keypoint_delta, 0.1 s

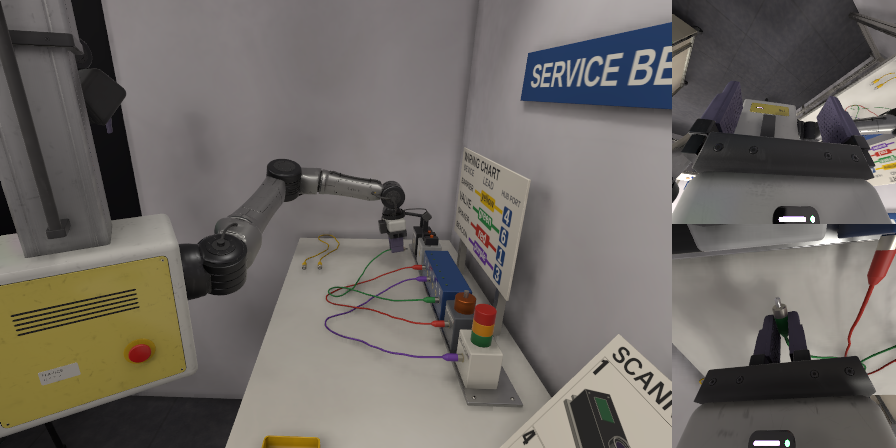R 193 466 1069, 14 99 0, 7 -1 -100, 14. L -634 91 952, 0 100 0, 88 0 47, 94. Base. Camera 1401, 0 34 94, 100 0 0

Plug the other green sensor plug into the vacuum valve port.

R522513507503500486497500513 L500500500 B500500500
